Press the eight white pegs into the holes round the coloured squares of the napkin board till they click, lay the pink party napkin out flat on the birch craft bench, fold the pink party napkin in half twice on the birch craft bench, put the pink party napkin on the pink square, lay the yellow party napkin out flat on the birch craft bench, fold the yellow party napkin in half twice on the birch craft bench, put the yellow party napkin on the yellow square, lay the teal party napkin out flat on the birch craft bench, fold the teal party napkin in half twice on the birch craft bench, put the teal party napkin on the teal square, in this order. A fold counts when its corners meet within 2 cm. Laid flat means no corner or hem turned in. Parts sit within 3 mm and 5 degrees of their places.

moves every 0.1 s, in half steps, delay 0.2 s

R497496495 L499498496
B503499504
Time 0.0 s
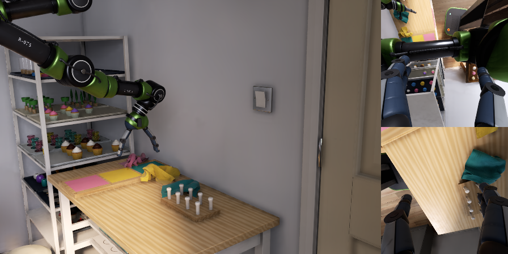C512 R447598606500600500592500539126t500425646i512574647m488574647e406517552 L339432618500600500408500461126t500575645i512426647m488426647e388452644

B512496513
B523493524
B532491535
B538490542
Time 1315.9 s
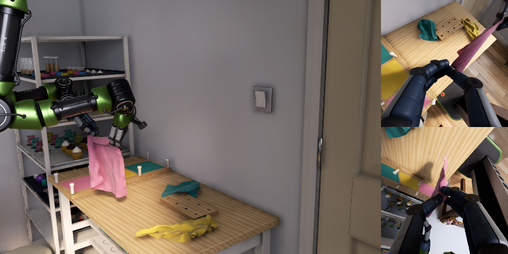C512 R434581567468590531470522407000t500496645i512501645m488502647e367540501 L403581608564575485485492401000t500504645i512500646m488496648e303539581

R459514471491490506500 L456514467487496516500
R459518471491490504500 L455520469487496516500
R459522471493490505500 L457524471489496514500
R459526471493490505500 L459526471489496514500
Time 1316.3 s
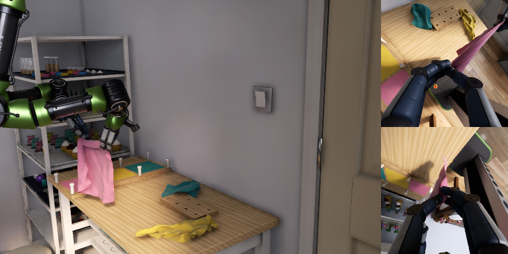C512 R427582562464590524475516404000t500496645i512501645m488502647e364538499 L396583602557580481490483402000t500504645i512503645m488497648e299537578

R461530472493490505500 L461528472489496514500
R467534473491490504500 L462530474489496514500
R472540476494492501500 L470538478493494513500
R477546481496496497500 L479546484496494511500
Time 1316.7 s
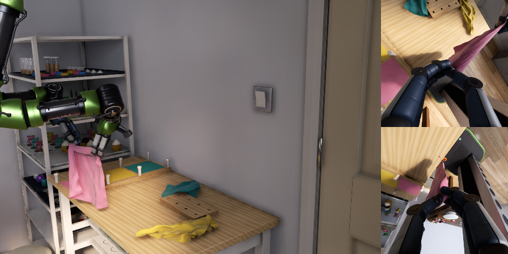C512 R420587557461590518480511403000t500496645i512501645m488502647e359537497 L389587598551583477494476403000t500504645i512503644m488497647e295535575

R486552489500500492500 L488552489500494510500
R493554495500502490500 L493552495500492508500
R496558499502504488500 L496552497503492507500
R498558502502504488500 L498554500503492507500
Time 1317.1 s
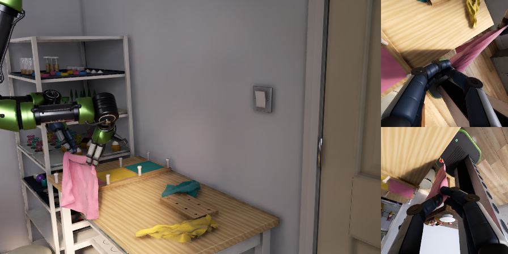C512 R417594555462591515483509402000t500496645i512501645m488502647e356535496 L386595595547585477499474403000t500504645i512503644m488497647e293534574

R500560502502504488500 L500556500503492507500
R500558500502504488500 L500556500503492507500
R500558500503504486500 L500554500503492507500
R500556500503504486500 L500554500503492505500
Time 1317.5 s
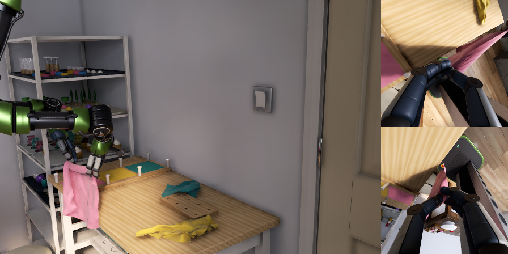C512 R417604555469593517481511402000t500496645i512501645m488502647e355534494 L386604595545587480505475403000t500504645i512503644m488497647e293534575

R498554500503504486500 L500554500503492505500
R498554500503504486500 L498554500503492505500
R498556500502504488500 L498556500503492507500
R498556500502504488500 L498556500503492507500
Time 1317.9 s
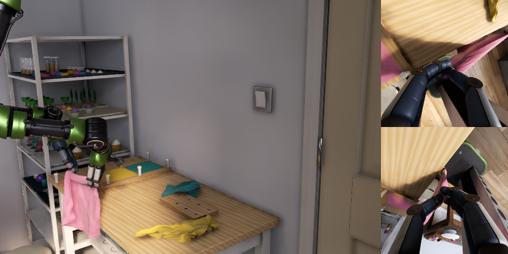C512 R417614555476595519480514403000t500496645i512501645m488502647e354533493 L386614595543589483510477403000t500504644i512503644m488497647e293535578

R500548498502504488500 L500548500503494505500
R500536498 L500536500503494505500
R500522498499502494500 L500522500
hold
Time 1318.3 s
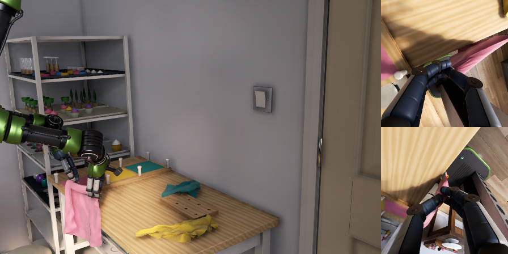C512 R417623555483596521479517404000t500496645i512500645m488502647e354533492 L386622595540590486515479403000t500503644i512504644m488497647e294536580

L500504500500500500500
hold
hold
hold
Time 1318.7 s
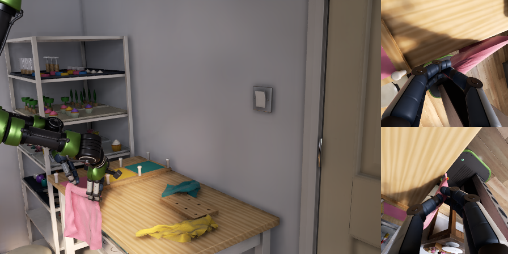C512 R417625555485597521479517404000t500496645i512500645m488502647e354533491 L386625595540591487516479404000t500503644i512504644m488497647e295537581

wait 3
L502500500
R502500500
hold
hold
R500498500
hold
